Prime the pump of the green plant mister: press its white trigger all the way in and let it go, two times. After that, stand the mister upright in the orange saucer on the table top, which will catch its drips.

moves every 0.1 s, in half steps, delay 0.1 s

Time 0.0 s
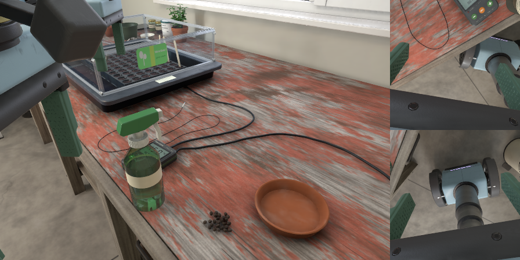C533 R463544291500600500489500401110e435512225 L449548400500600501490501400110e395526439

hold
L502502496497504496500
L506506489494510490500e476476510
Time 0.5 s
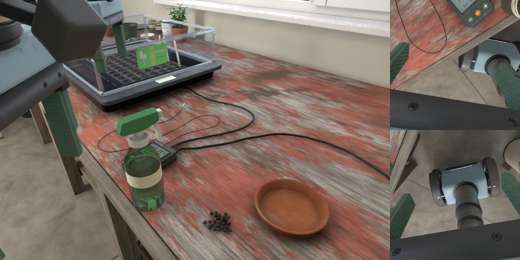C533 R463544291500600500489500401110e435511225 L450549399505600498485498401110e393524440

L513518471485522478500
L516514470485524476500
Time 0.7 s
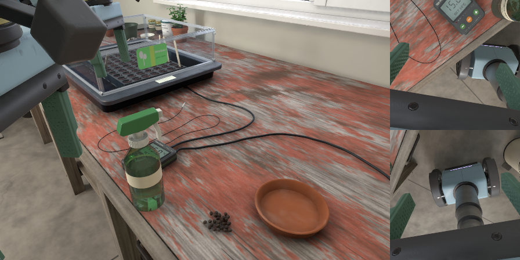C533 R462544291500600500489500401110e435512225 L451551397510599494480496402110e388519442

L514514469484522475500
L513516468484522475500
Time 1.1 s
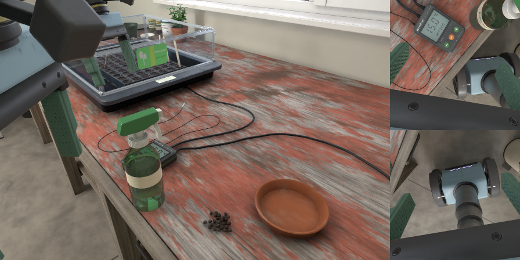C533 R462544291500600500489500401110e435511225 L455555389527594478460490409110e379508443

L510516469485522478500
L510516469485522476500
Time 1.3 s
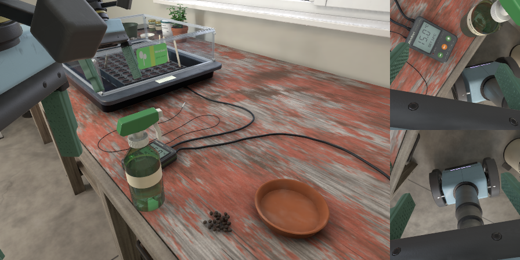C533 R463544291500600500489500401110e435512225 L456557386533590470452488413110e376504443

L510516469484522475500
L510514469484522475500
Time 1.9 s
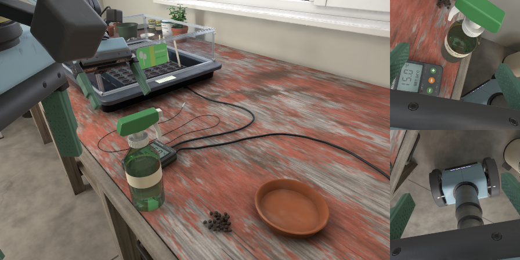C533 R463544291500600500489500401110e435512225 L460562376545572446429492430110e374504443

L511512472485520478500
L511510476488518480500
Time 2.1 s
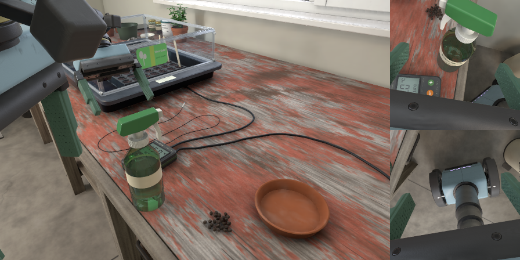C533 R462544291500600500489500401110e435512225 L461564373546565439423495437110e375506444

L508508481491516484500
L505506487492512489500
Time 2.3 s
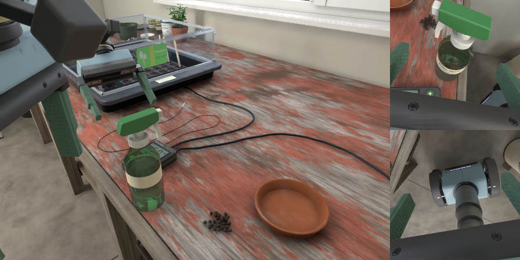C533 R463544291500600500489500401110e435512225 L462565370546559433419498442110e376509444

L502504492497506494500
hold
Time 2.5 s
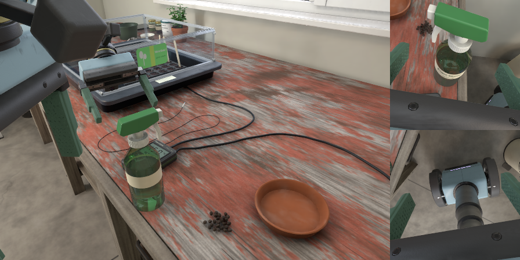C533 R463544291500600500489500401110e435512225 L463565369546556431417499445110e377511444

L500500500
hold
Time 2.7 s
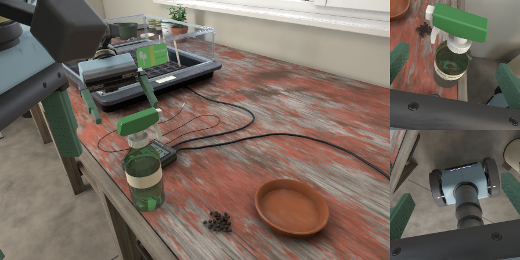C533 R463544291500600500489500401110e435512225 L463565369546555430416500445110e377511444

hold
L506508494
L517520482
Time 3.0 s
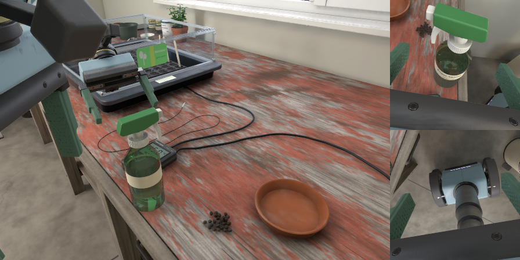C533 R463544291500600500489500401110e435512225 L463566369546555430416500445110e377511444

L525530470
L527536462498500499490
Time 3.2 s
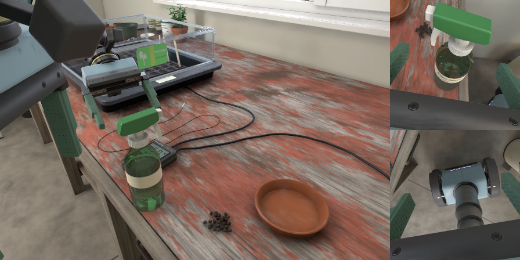C533 R462544291500600500489500401110e435512225 L465568366546555430416500445110e380514444

L523534460
L522528464500500500481
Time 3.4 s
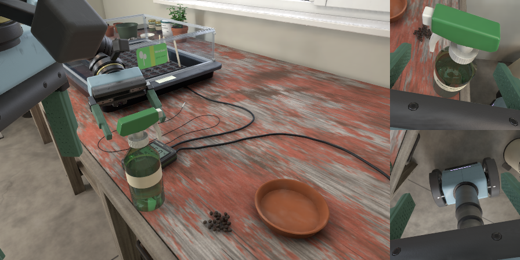C533 R463544291500600500489500401110e435512225 L468572362546554430416500446100e384519443

L518518471
L514512478
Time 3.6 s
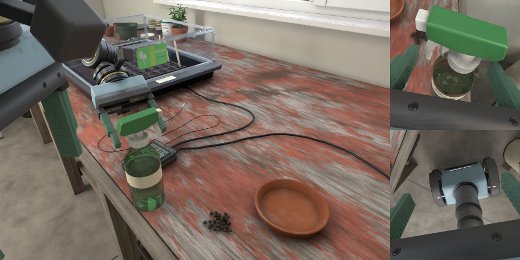C533 R463544291500600500489500401110e435512225 L471575358546554430416500446086e388524442

L508508489
hold
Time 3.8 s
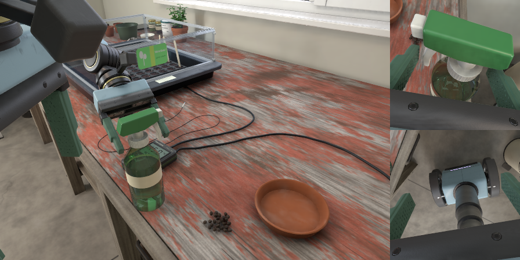C533 R463544291500600500489500401110e435512225 L472576356546554430416500446086e391527441

L500500500
hold
L500500500500500500460
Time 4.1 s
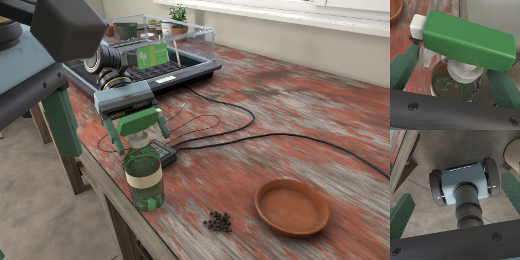C533 R463544291500600500489500401110e435512225 L472576356546555430416500446086e391528440

L500500500500500500460
L500500500500500500465
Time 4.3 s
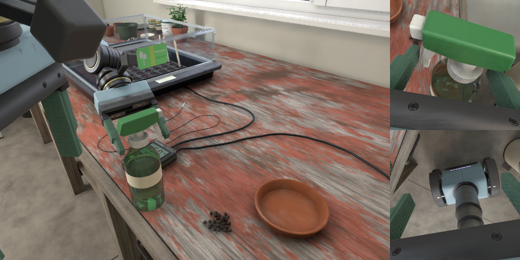C533 R463544291500600500489500401110e435512225 L472576356546555430416500446078e391528440

hold
hold
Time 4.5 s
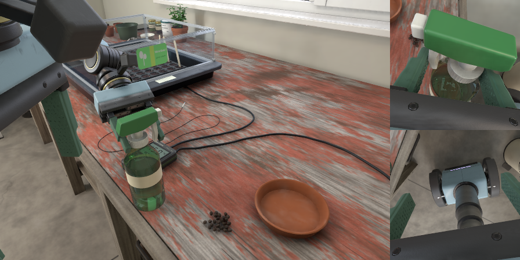C533 R462544291500600500489500401110e435512225 L472576356545555430416500446056e391528440

hold
L500500500501500498521
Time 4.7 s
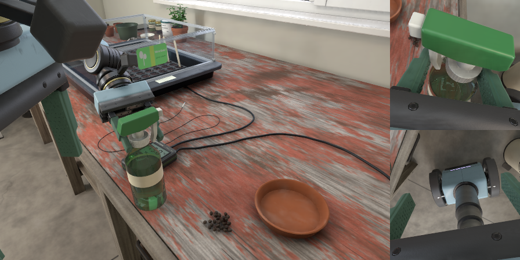C533 R463544291500600500489500401110e435512225 L472576356545555430416499446056e391528440

hold
hold
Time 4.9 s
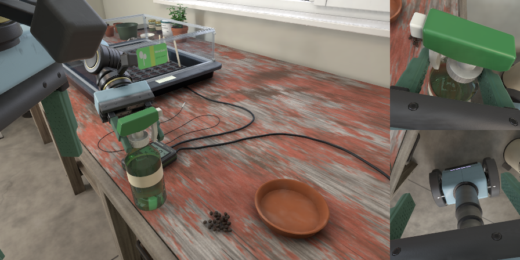C533 R463544291500600500489500401110e435512225 L472576356546554430416500445067e391528440

hold
L500500500500500500466
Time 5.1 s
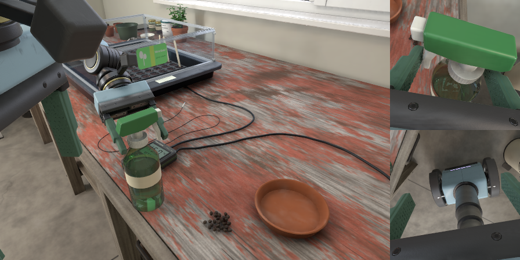C533 R463544291500600500489500401110e435512225 L472576356546554430416500446077e391528440

hold
hold
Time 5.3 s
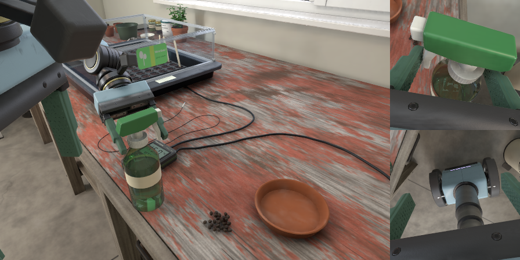C533 R463544291500600500489500401110e435512225 L472576356546554430416500446077e391528440

hold
hold
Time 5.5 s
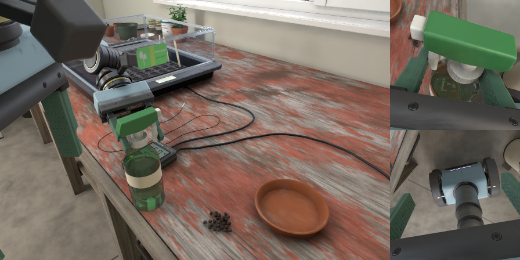C533 R462544291500600500489500401110e435512225 L472576356546554430416500446057e391528440

hold
L502500501501500498540
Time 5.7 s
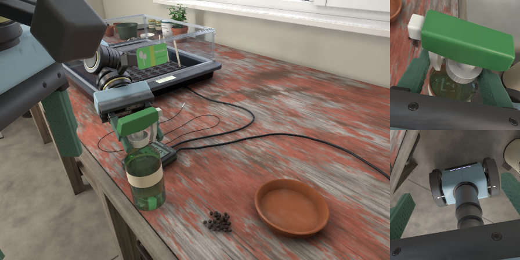C533 R463544291500600500489500401110e435512225 L472576356545554429416499446056e391528440

hold
hold
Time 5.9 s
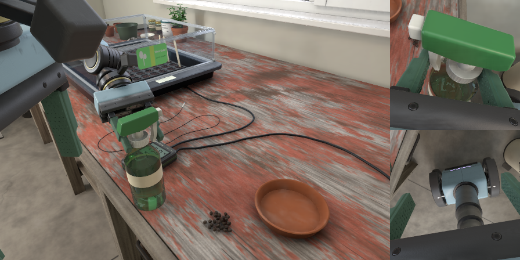C533 R463544291500600500489500401110e435512225 L472576356546554430416500445066e391528440

hold
hold
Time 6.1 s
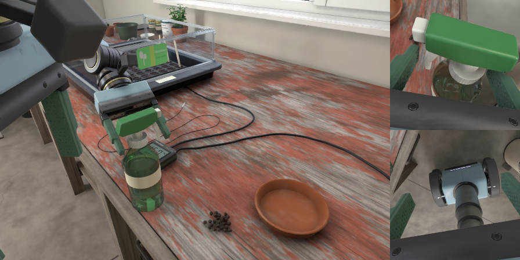C533 R463544291500600500489500401110e435512225 L472576356546554430416500446094e391528440

hold
L498504499500500500514
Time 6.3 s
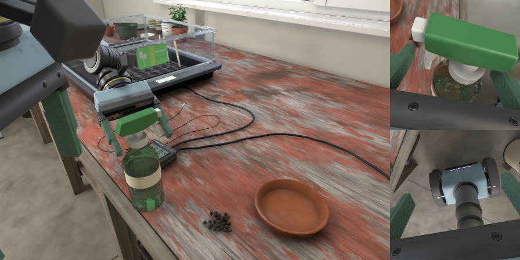C533 R463544291500600500489500401110e435512225 L472576356546554430416500446096e391528440

L495524497
L494546494
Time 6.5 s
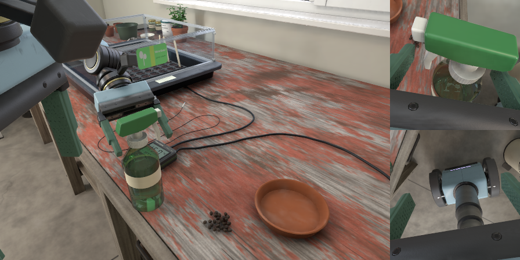C533 R463544291500600500489500401110e435512225 L472577356546554430416500446097e391528440

L492560494
L490562493502500501485
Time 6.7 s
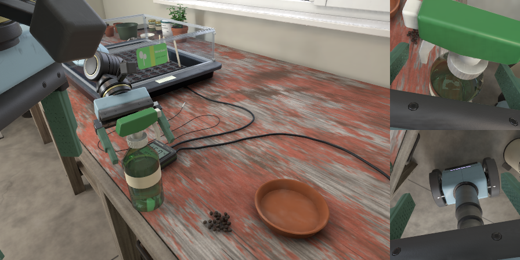C533 R462544291500600500489500401110e435512225 L471582355546554430416500446110e392530440

L493552496
L497540501
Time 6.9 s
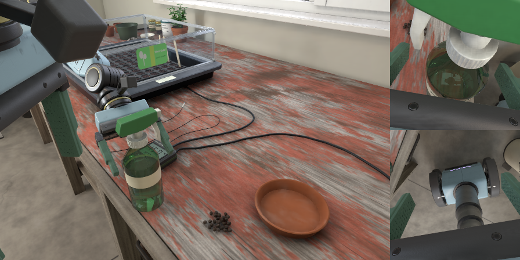C533 R463544291500600500489500401110e435512225 L471587355546555430416500446109e393533439

L499522502
hold
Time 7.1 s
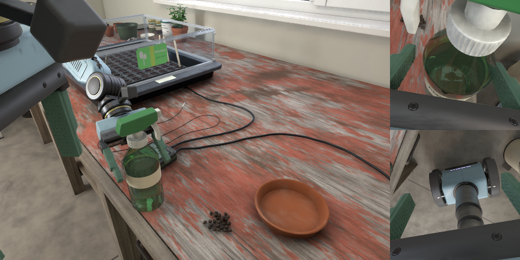C533 R463544291500600500489500401110e435512225 L470593354545555430416500446095e393535438

hold
L500498500500500500467
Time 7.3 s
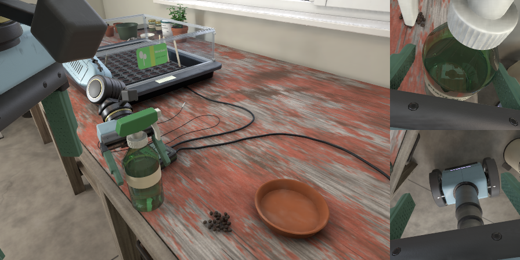C533 R463544291500600500489500401110e435512225 L470594354545555430416500446095e393535438

hold
hold
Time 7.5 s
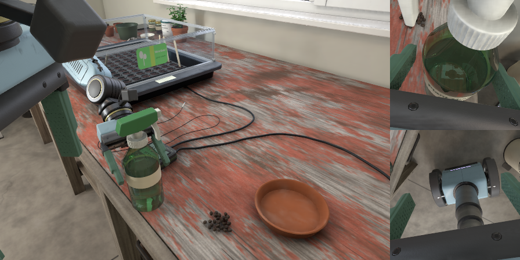C533 R462544291500600500489500401110e435512225 L470594354545555430416500446093e393535438

L502500501
hold
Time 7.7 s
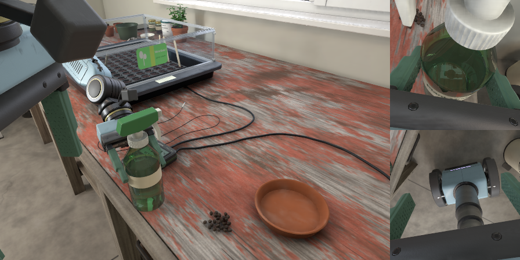C533 R463544291500600500489500401110e435512225 L470594354545555430416500446074e393535438

hold
L504482500
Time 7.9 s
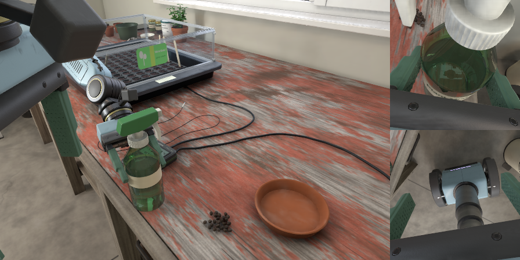C533 R462544291500600500489500401110e435512225 L470594354545555430416500446074e393535438

L511462497
L529448493
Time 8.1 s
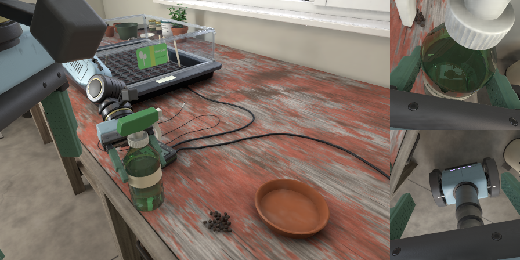C533 R463544291500600500489500401110e435512225 L470593355545555430416500446074e393535438

L549448490498498499500
L576456489498494499500e544514478
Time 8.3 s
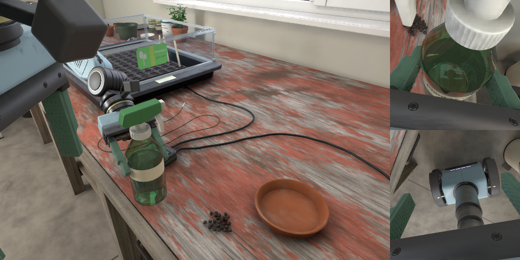C533 R462544291500600500489500401110e435512225 L473588354545555430416500446074e394534438

L597468488498492499500e558524468
L607480487499490497500e566532458
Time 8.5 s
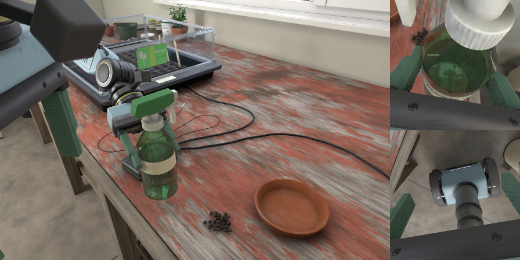C533 R463544291500600500489500401110e435511225 L481583353547555431417500444074e399536436

L609488488499490497500e568532450
L609494488500490500500e569528444
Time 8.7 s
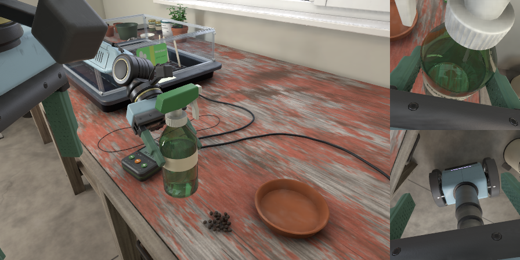C533 R463544291500600500489500401110e435512225 L493581352549555432419500441074e406539432

L610500486500490500500e568526437
L608504485501490498500e567522429
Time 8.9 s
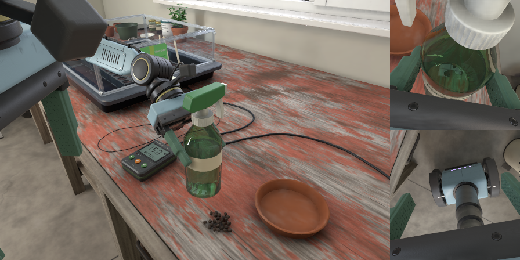C533 R463544291500600500489500401110e435512225 L504580351551555434421500439074e413542426

L607504487499488497500e566516424
L606506489498488499500e565510417
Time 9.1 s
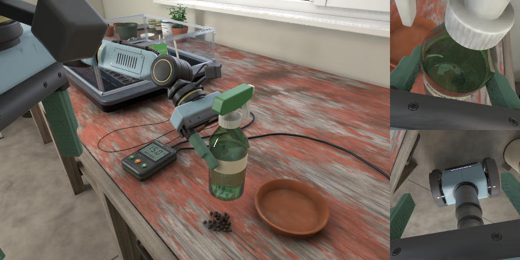C533 R463544291500600500489500401110e435511225 L516581349553555436423500436074e421545418

L604508488500490500500e564506410
L591508487501492498500e557500410
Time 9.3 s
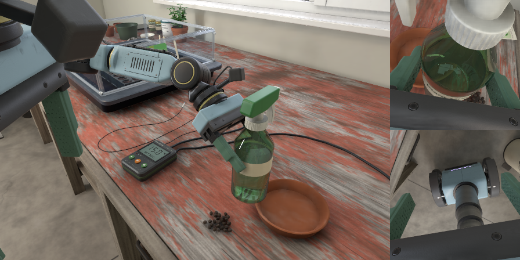C533 R463544291500600500489500401110e435511225 L528582348556555438426499433074e428546409

L573508487501492498500
L552506492
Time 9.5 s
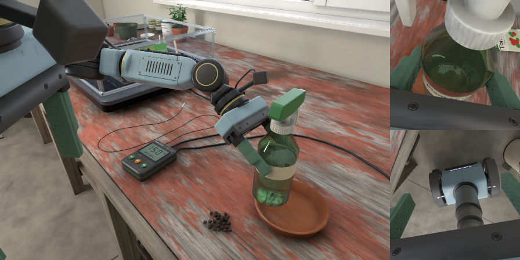C533 R463544291500600500489500401110e435512225 L538583346557555439428500431074e435546399

L534506496
L519504499
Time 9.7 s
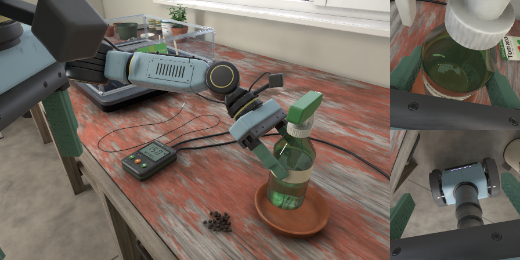C533 R463544291500600500489500401110e435511225 L545584345559555440429500430074e439545391

hold
hold
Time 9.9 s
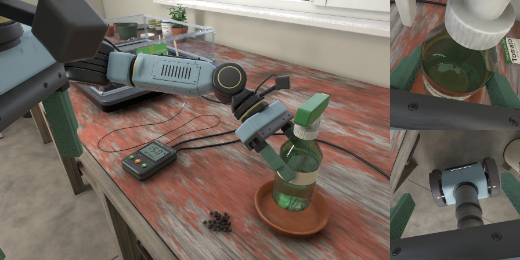C533 R463544291500600500489500401110e435512225 L547585345559555441429500430074e441544386

hold
hold
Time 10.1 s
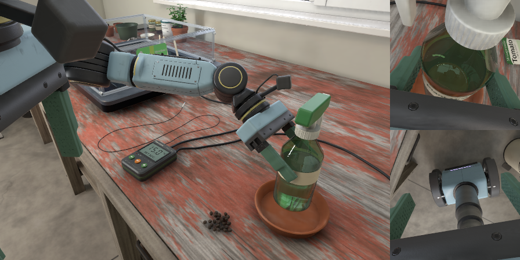C533 R463544291500600500489500401110e435512225 L547585345559555441429500429074e441544386

L497512496
L497524494
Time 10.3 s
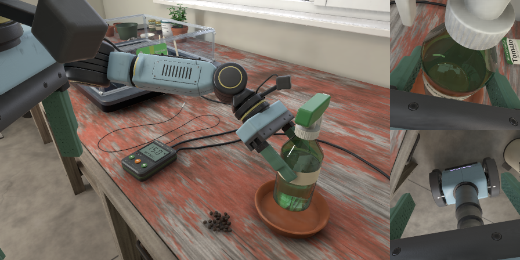C533 R463544291500600500489500401110e435512225 L547585345559555441429500429074e441544386

L497526494
L498518495
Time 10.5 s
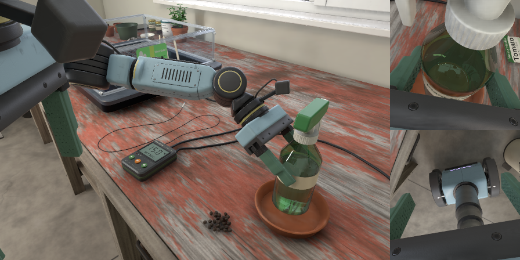C533 R463544291500600500489500401110e435512225 L547587345559555441429500429074e441546385

L496514498
L496508498
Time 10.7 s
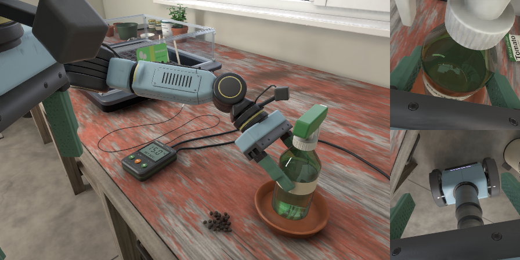C533 R463544291500600500489500401110e435512225 L547590344559555441429500429074e441547384

hold
hold
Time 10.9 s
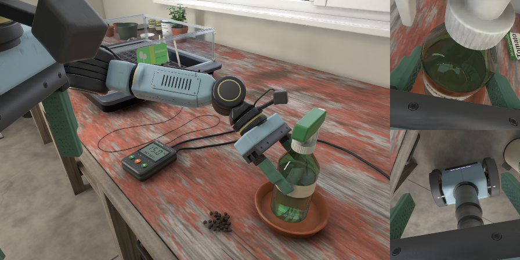C533 R463544291500600500489500401110e435512225 L546592344559555441429500429074e441547383

hold
hold
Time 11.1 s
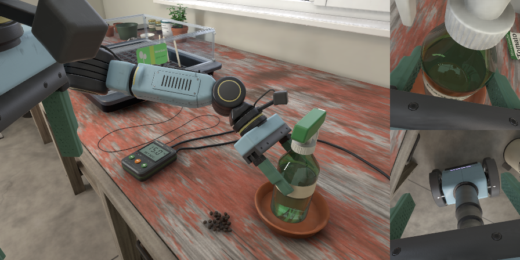C533 R463544291500600500489500401110e435512225 L546592344559555441429500429074e441547383

L501498498500500500522
hold
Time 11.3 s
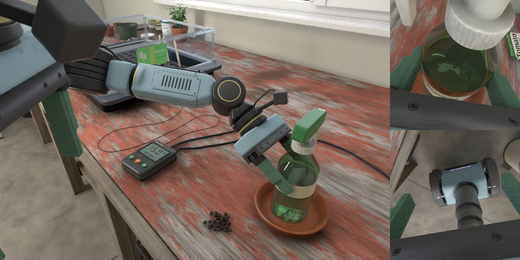C533 R463544291500600500489500401110e435512225 L546592344559555441429500429074e441547383

L500500500
hold
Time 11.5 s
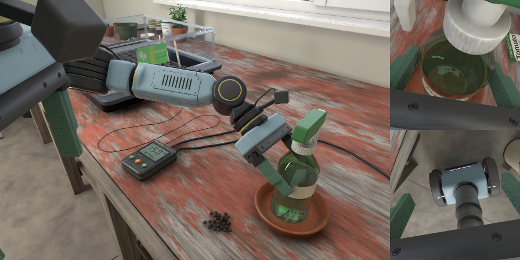C533 R463544291500600500489500401110e435512225 L547591343559555441429500429092e441547383

L498502504500500500514
L487490511
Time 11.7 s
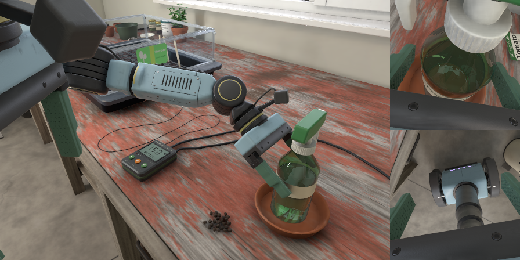C533 R463544291500600500489500401110e435512225 L547591343559555441429500429096e441547383

L476478523
L464466537
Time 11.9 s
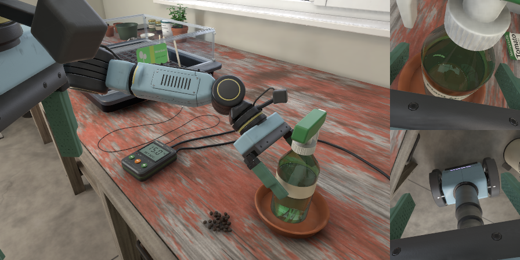C533 R463544291500600500489500401110e435512225 L545590344559555441429500429110e440547386

L455458546
L451456549e461482590
